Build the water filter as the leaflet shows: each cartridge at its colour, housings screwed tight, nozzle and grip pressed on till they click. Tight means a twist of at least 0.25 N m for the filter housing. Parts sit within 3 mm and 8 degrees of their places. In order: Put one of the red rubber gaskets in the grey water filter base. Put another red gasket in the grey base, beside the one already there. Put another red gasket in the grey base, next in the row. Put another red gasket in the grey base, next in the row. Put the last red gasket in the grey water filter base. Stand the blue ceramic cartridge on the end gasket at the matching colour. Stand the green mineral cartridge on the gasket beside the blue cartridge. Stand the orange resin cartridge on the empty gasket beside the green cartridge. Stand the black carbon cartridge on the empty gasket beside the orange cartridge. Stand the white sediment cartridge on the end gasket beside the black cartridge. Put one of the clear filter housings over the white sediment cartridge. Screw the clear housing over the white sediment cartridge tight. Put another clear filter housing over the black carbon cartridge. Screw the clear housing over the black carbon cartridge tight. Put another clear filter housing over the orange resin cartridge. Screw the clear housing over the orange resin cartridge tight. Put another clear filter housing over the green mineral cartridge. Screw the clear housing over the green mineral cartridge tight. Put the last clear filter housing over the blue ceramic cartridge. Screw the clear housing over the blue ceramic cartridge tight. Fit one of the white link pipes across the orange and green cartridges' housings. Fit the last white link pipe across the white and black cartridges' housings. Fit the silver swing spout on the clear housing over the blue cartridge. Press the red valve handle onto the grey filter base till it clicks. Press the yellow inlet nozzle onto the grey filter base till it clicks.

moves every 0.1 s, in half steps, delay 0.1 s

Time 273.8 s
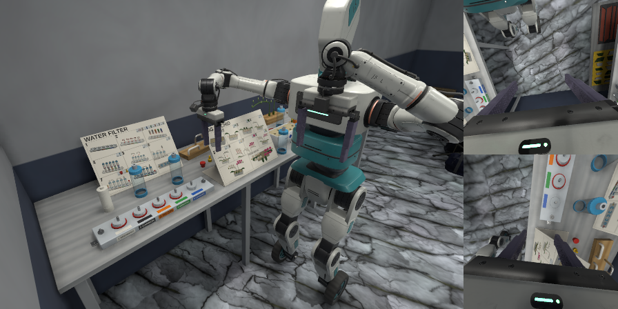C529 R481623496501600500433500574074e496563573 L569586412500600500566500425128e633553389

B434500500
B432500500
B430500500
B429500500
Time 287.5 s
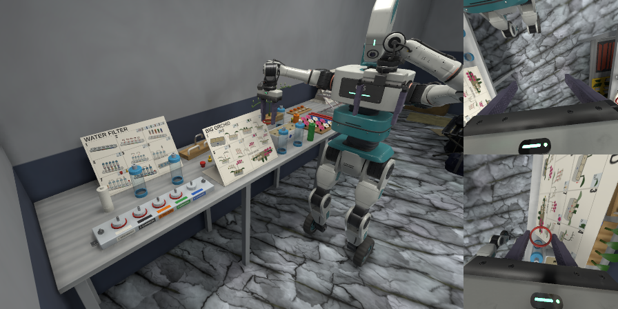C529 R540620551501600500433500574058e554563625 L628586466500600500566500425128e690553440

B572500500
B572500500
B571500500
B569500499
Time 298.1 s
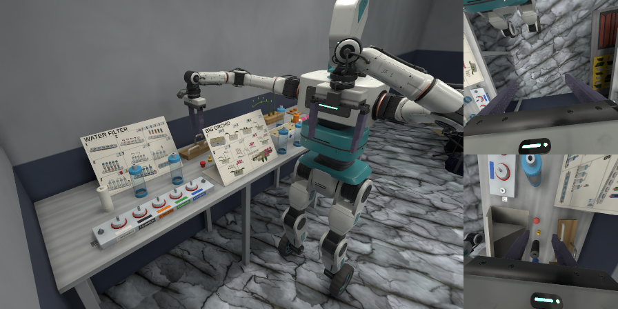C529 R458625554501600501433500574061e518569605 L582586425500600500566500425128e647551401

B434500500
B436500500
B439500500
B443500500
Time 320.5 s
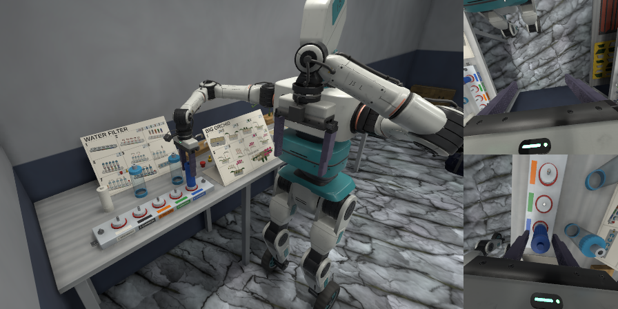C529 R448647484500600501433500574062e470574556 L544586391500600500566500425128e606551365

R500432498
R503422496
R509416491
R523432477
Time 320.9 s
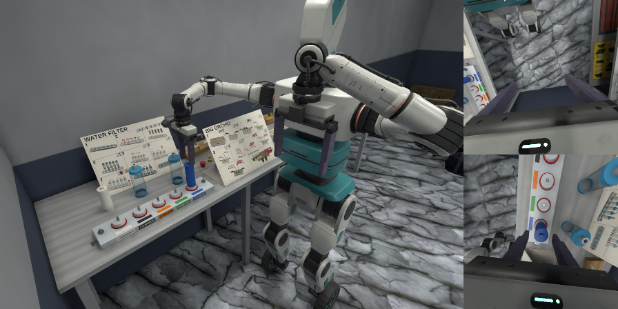C529 R449631483500600500433500574062e470569556 L544586391500600500566500425128e606552365

R536454465
R536472463
R531482470
R518490484
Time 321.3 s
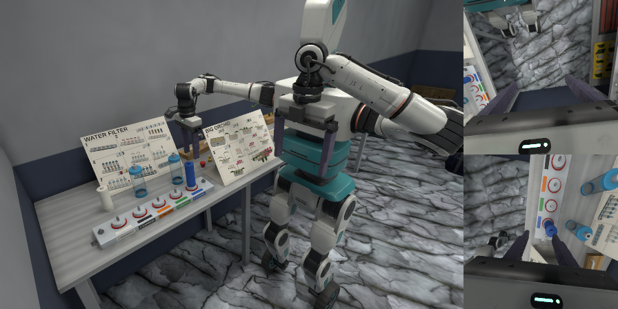C529 R457623476500600501433500574062e469566550 L544586391500600500566500425128e606552365

hold
hold
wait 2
B499500500
B497500500
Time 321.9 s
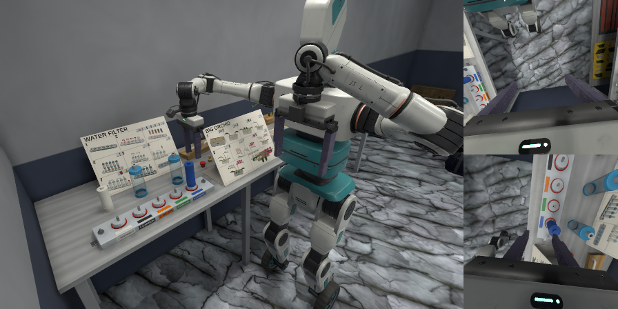C529 R457622475500600501433500574062e469566549 L544586391500600500566500425128e606552365

R500500500 B493500500
B487500500
B482500500
B477500500
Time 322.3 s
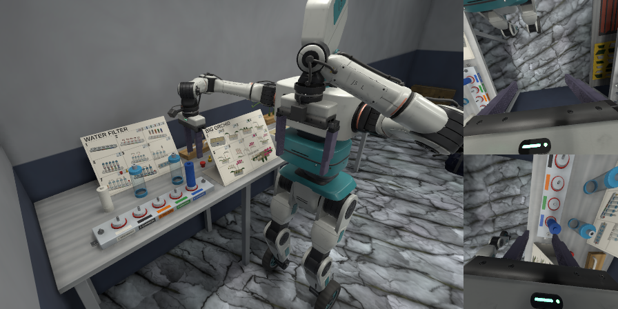C529 R460623478501600501433500574062e472566553 L547586394500600500566500425128e610552369

B472500500
B467500499
B463500499
B458500500
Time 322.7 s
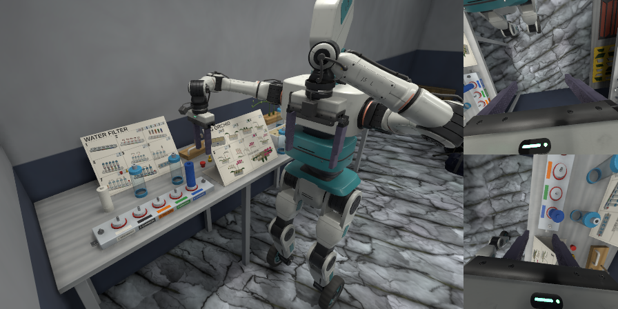C529 R470623487501600501433500574062e483566562 L557586403500600500566500425128e620552378

B454500500
B450500499
B447500499
B444500500
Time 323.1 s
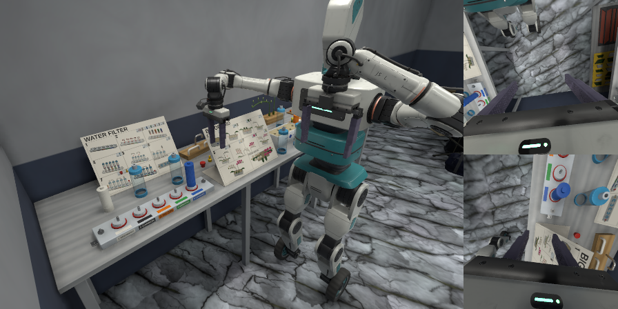C529 R486623501500600501433500575062e500566577 L572586417500600500566500425128e637552393

B440500500
B437500499
B435500499
B433500500
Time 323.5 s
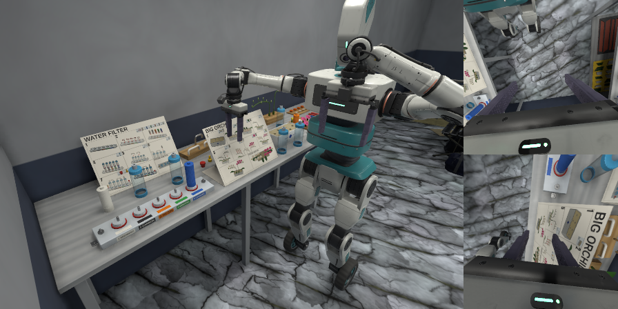C529 R507623519500600501433500575062e521566596 L593586435500600500566500425128e657552411

B431500500
B429500499
B428500499
B428500499
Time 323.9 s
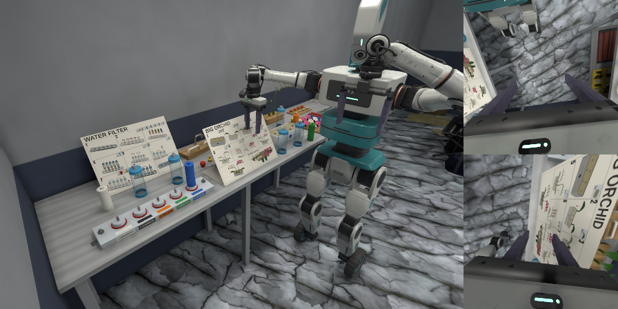C529 R530623540500600501434500575062e545566617 L616586456500600500566500425128e681552432

B428500499
B428500500
B428500500
B428500499
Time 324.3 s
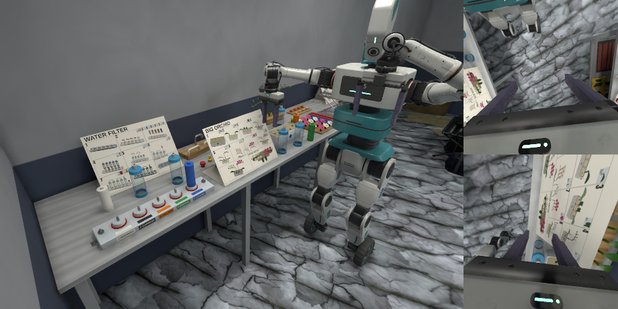C529 R554623562500600501434500575062e569566638 L640586477500600500566500424128e705552453

B430500499
B432500499
B434500500
B436500500
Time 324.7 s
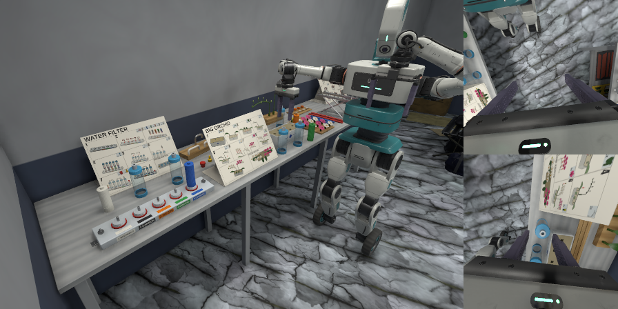C529 R578623583500600501434500575062e593566659 L664586498500600500565500424128e728552473

B438500499
B441500499
B444500500
B448500500
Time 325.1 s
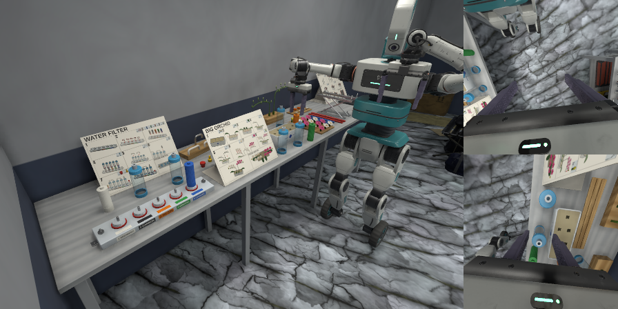C529 R599622601500600500434500575062e613566676 L684586516500600500565500424128e748552491

B452500499
B456500499
B460500500
B464500500
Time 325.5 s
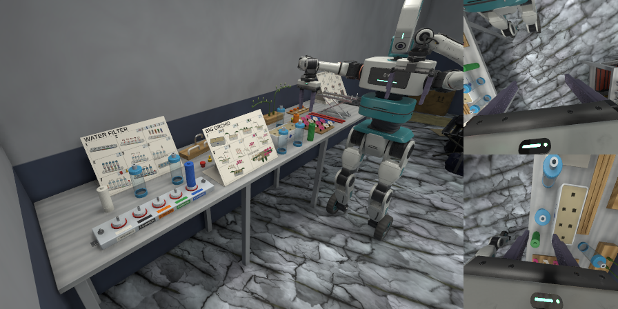C529 R614622615500600500434500575062e628566690 L700586530500600500565500424128e763552504

B469500500
B474500500
B479500500
B484500499
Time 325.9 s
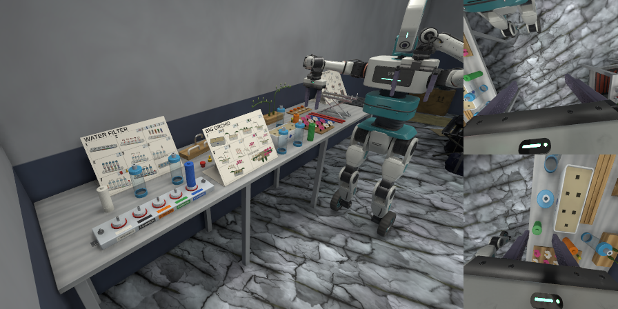C529 R624622623500600500434500575062e637566698 L710586538500600500565500424128e772552512

B490500499
B495500500
hold
hold
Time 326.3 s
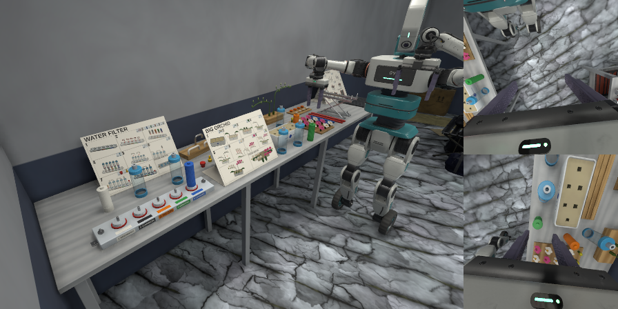C529 R627622626500600500434500575062e639566700 L713586541500600500565500424128e774552514

hold
hold
R501520496
R503542492500498500500
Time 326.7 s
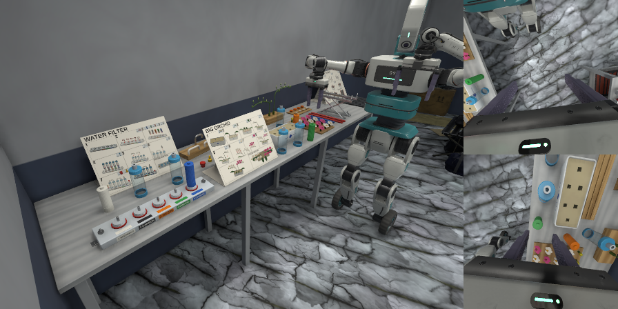C529 R627623626500600500434500575062e639566699 L713586541500600500565500424128e774552514

R503558490
R502568488500498500500
R503574490
R503576492
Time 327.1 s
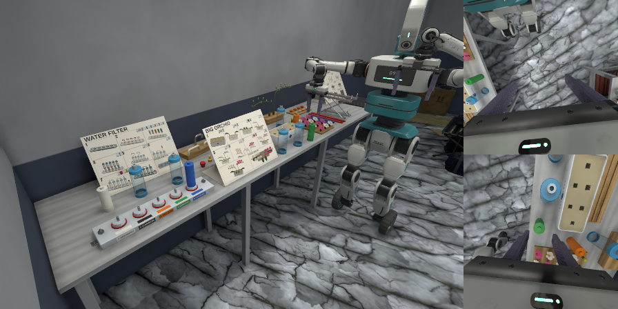C529 R628637623501600501433500574062e638571697 L713586541500600500565500424128e774552514

R503576496498498500500
R502576498
R500568500
R500558500e500514496
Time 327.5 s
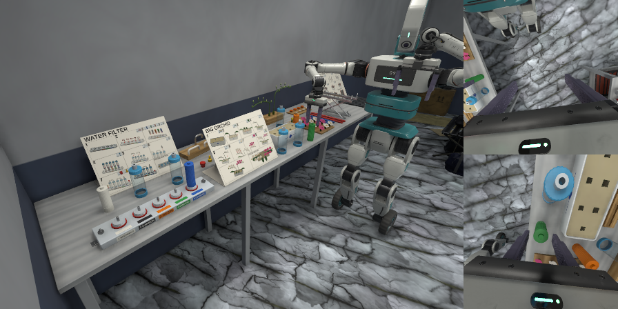C529 R628654622501600501432500574062e638577696 L713586541500600500565500424128e774552514

R500544500e500510496
R500530500e500508498
R500516502e500504500
hold
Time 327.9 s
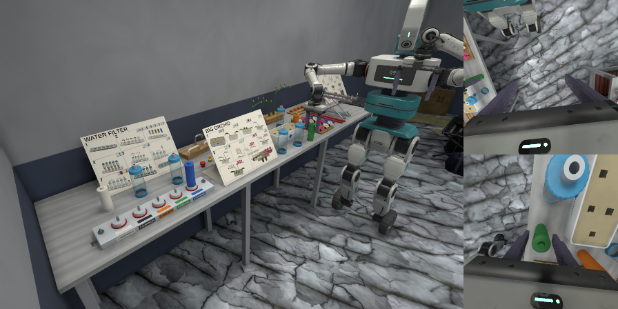C529 R629663623501600501432500574062e638579696 L713586541500600500565500424128e774551514

hold
hold
R500500500500500500460
R500500500500500500460
R500500500500500500460
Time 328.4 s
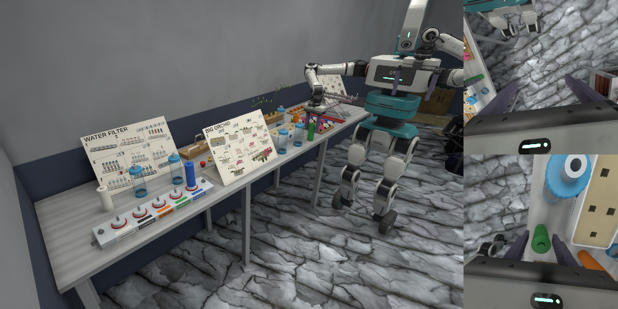C529 R629663622500600500432500574053e638579696 L713586541500600500565500424128e774551514

R500500500500500500460
R500500500500500500490
R500500500500500500490
R500500500500500500490
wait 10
R498500498
hold
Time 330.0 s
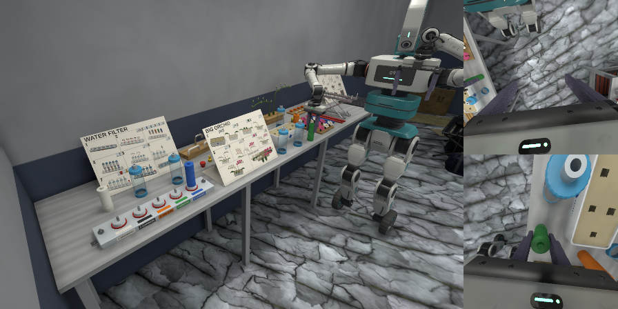C529 R628663622501600500432500574041e638579696 L713586541500600500565500424128e774551514

hold
hold
R500482500
R500464500
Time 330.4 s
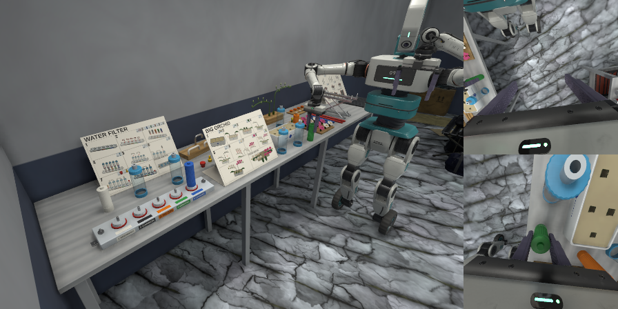C529 R628661622501600500432500574041e638578696 L713586541500600500565500424128e774551514

R500448500
R502438500
R502430500
R500422500
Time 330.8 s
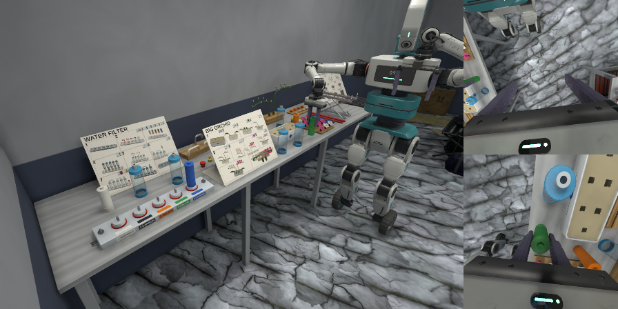C529 R629648622500600500432500574041e638574697 L713586541500600500565500424128e774551514

R498418502
R497418504
R493420507
R491422509e504468500
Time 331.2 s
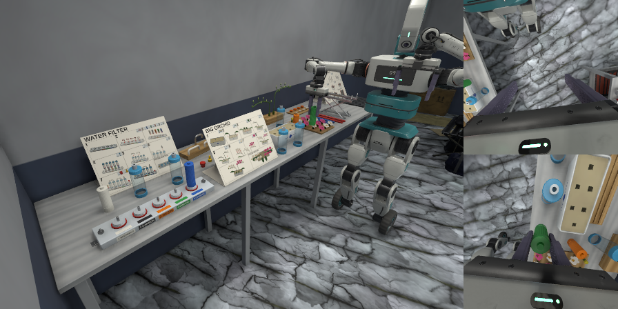C529 R628630623500600500432500574041e639569698 L713586541500600500565500424128e774551514

R489430509
R491438509
R493448507
R495460505
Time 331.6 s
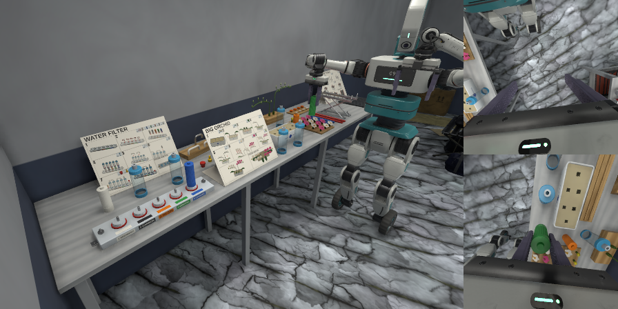C529 R626616625500600500432500574041e639564698 L713586541500600500565500424128e774552514

R496478502
hold
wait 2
B501500500
B505500500
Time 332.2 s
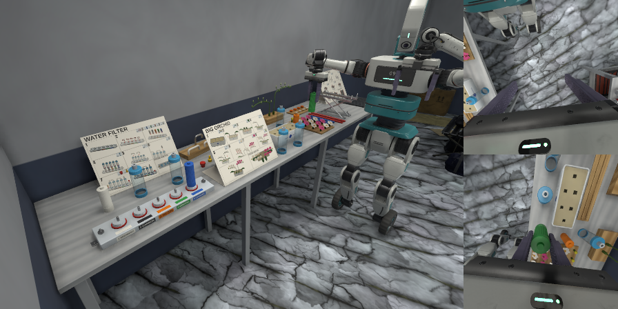C529 R625613626501600500432500574041e639563698 L713586541500600500565500424128e774552514

R500500500 B510500500
B514500500
B519500500
B524500500
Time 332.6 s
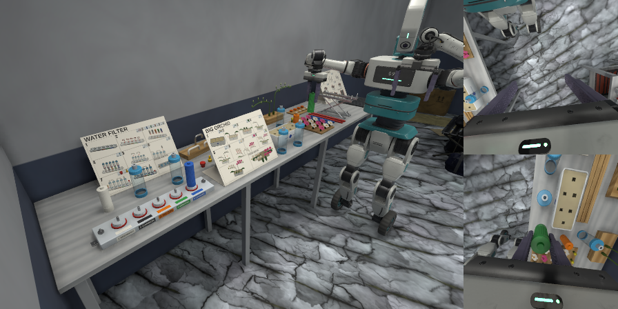C529 R621613622500600500432500574041e635563694 L709586538500600500565500424128e770552510

B528500501
B533500501
B537500500
B541500500
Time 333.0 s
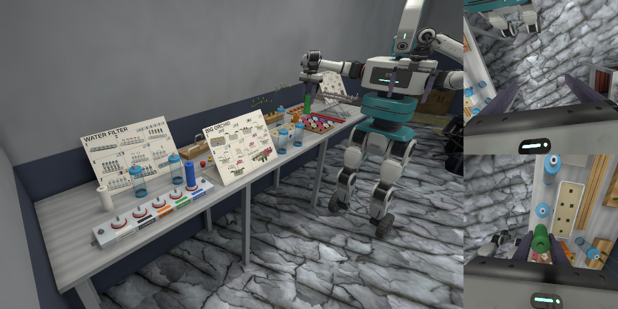C529 R611613613500600500432500574041e624563684 L699586529500600500565500424128e759552500

B545500501
B549500501
B552500501
B555500500
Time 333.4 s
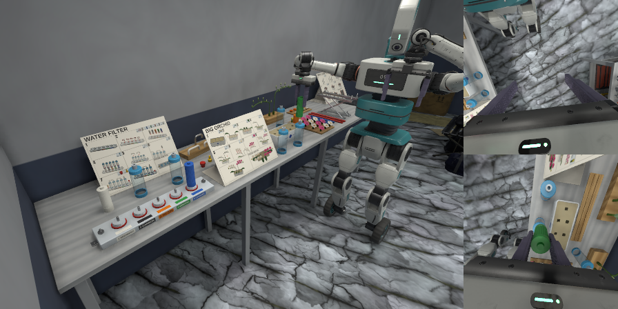C529 R596613600500600500432500573041e607563670 L683586515500600500565500424128e743552486

B558500500
R500500500 B561500501
B564500501
B567500501
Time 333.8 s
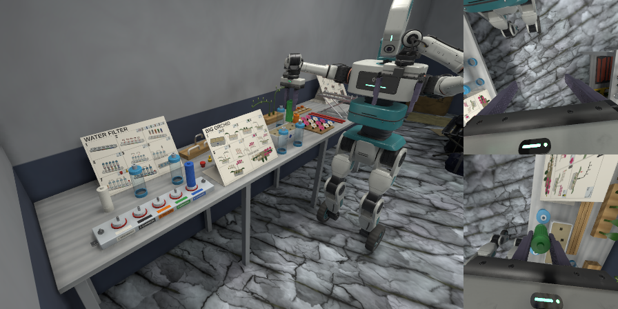C529 R576613582500600500432500573041e587563652 L664586498500600500565500424128e723552468

B568500501
B569500501
B571500501
B572500501
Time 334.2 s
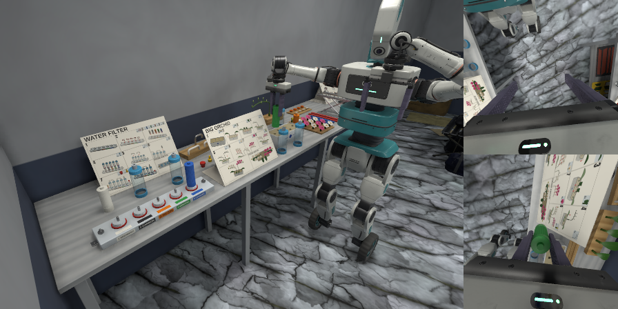C529 R553613561500600500432500573041e563563631 L641586477500600500566500425128e699552448

B572500501
B573500501
B573500500
B573500500
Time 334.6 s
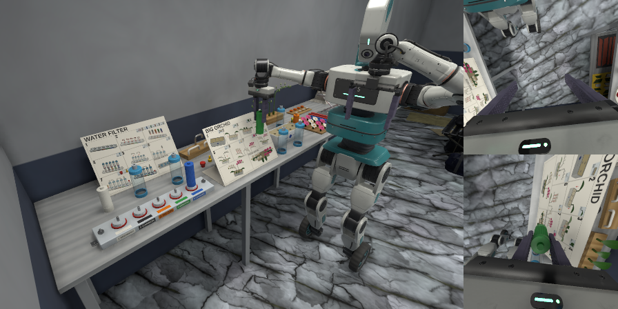C529 R528613539500600500432500573041e538563609 L616586456500600500566500425128e675552427

B572500501
B571500501
B569500501
B568500501
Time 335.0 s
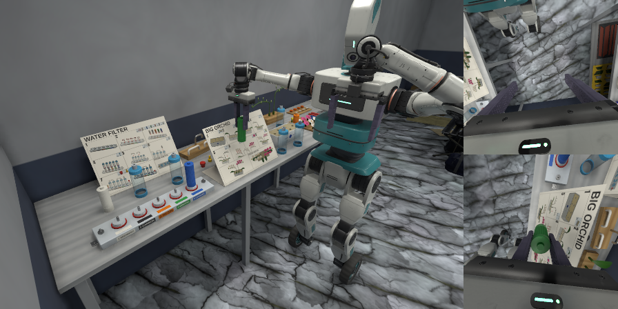C529 R504613518501600500431500573041e514563588 L592586434500600500566500425128e652552406

B566500501
B564501501
B562501501
B559500501
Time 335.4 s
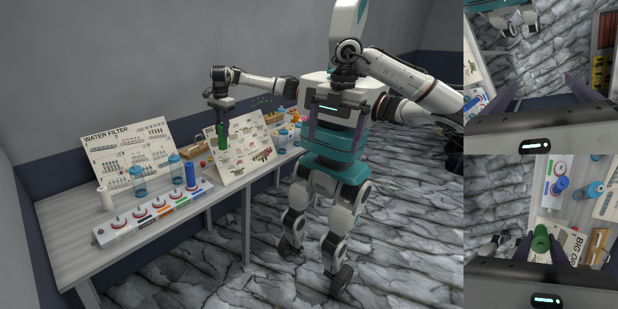C529 R482613498501600500431500573041e493563568 L571586415500600500566500425128e630552386

B556499500
B553500500
B549500501
B545500501
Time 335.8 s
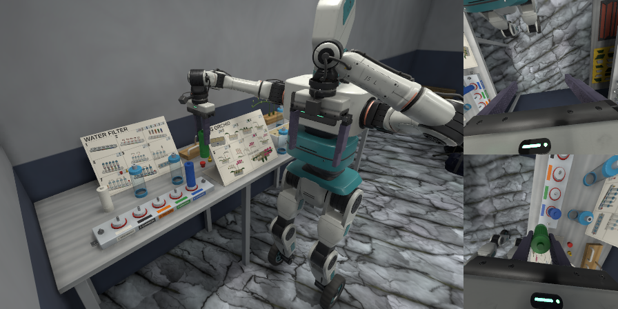C529 R464613481501600500431500572041e475563552 L552586398500600500566500425128e613552370

B541500500
B538500500
B534500501
B529500501
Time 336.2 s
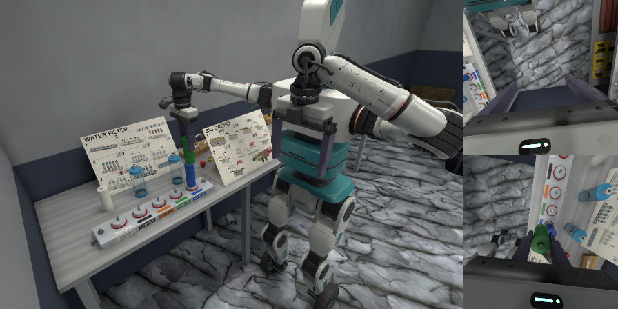C529 R450613469501600500431500572041e462563540 L539586386500600500566500425128e600552359

B524500500
B519500500
B515500500
B510500500
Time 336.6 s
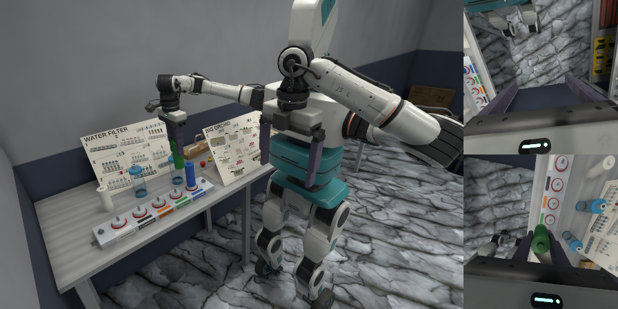C529 R443613462501600500431500572041e455563534 L532586379500600500567500425128e593552353

B505500500
hold
hold
hold
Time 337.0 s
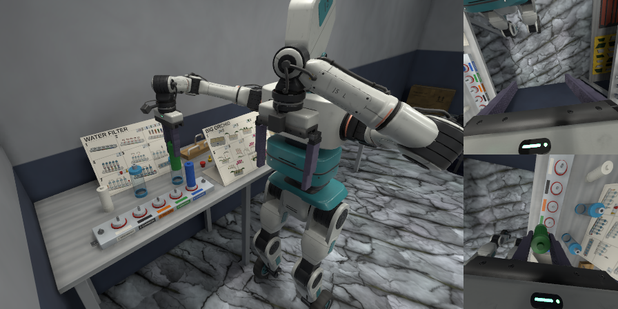C529 R441613461501600500431500572041e454563534 L530586378500600500567500425128e593552352

hold
R488504514
R477510527500502500500
R470522534500504500500
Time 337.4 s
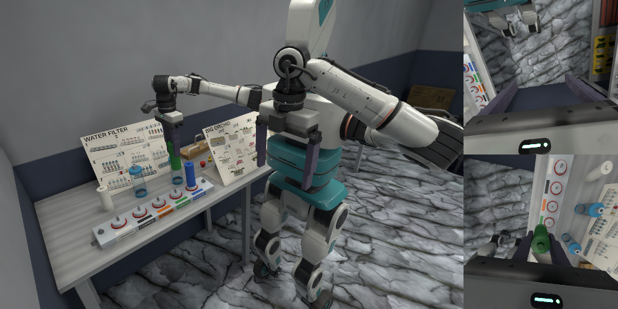C529 R440614463500600500431500572041e455564536 L531586378500600500567500425128e593552352

R470536534500504500500
R477556527
R488572516
R495578507
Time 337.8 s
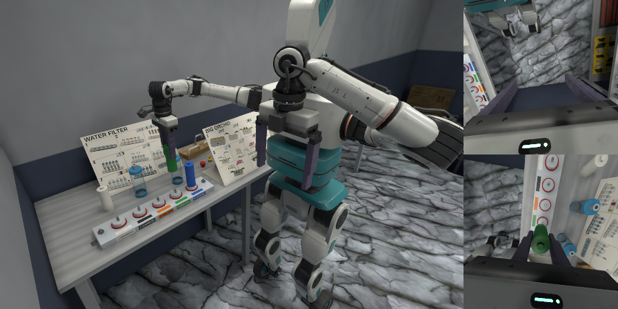C529 R434624469501600500433500574041e456569541 L530586378500600500567500425128e593552352

R498574502
R500562500
R500550500
R500538500
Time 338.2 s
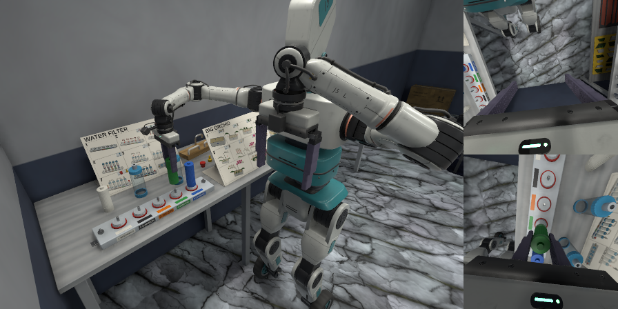C529 R434639470501600501433500574041e456573542 L530586378500600500567500425128e593552352

R500526500
R500512500
R500504500
R500500500
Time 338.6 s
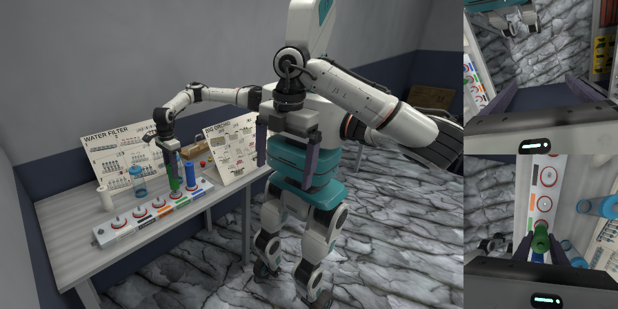C529 R433644470501600500433500574041e456574542 L530586378500600500567500425128e593552352

hold
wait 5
R500504500
R498508500
R498512500
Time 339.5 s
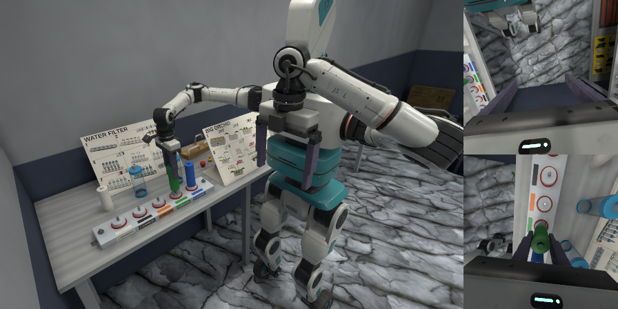C529 R433645470501600500433500574041e456575542 L530586378500600500567500425128e593552352

R500512498
R500510498
R500510500e500496496
R500512500
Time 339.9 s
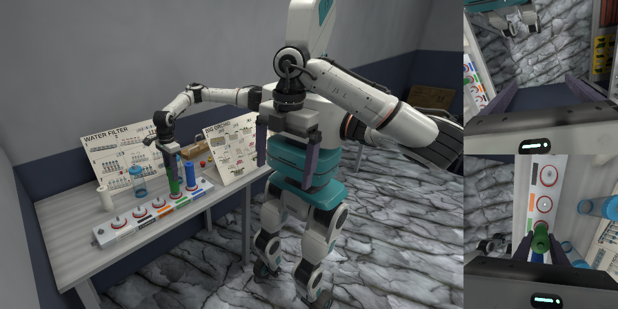C529 R433648470501600501433500574041e456575542 L530586378500600500567500425128e593552352

R500510500
R500510502
R500510500
R500512500
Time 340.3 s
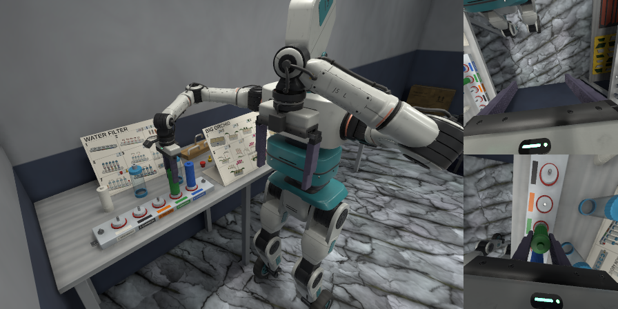C529 R433651470501600500433500574041e456575542 L530586378500600500567500425128e593552352

R500510500
hold
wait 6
R500508500500500500521
hold
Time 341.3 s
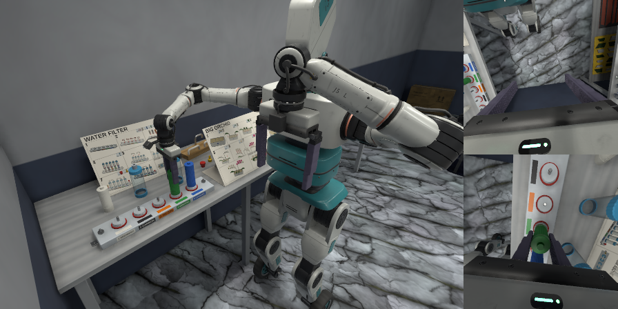C529 R433651470501600500433500574041e456575542 L531586378500600500567500425128e593552352

hold
R500504500
hold
hold
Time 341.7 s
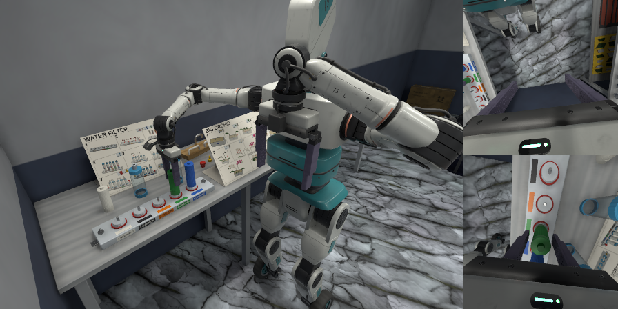C529 R433652470501600500433500574062e456576542 L530586378500600500567500425128e593552352

hold
hold
R500480500
R500458500
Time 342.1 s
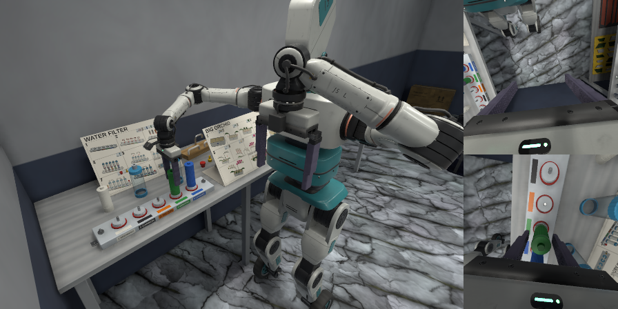C529 R433650470501600500433500574062e456575542 L530586378500600500567500425128e593552352

R500442500
R500434500
R504422498
R509418491
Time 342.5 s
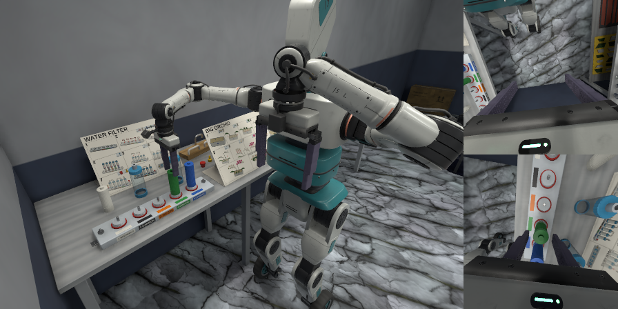C529 R433635470500600500433500574062e456572542 L530586378500600500567500425128e593552352

R524434479
R538454469e493476473
R541468471
R533480476
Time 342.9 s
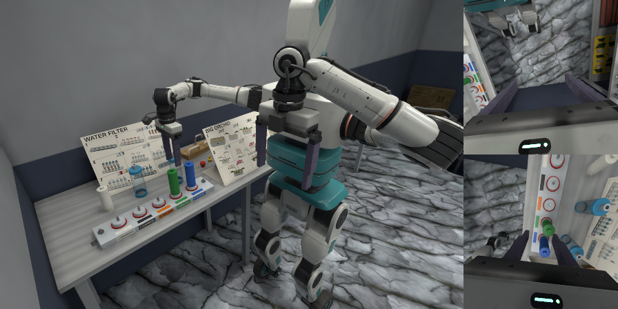C529 R440624464500600500433500574062e455567538 L530586378500600500567500425128e593552352

R520492485
hold
R500500500
hold
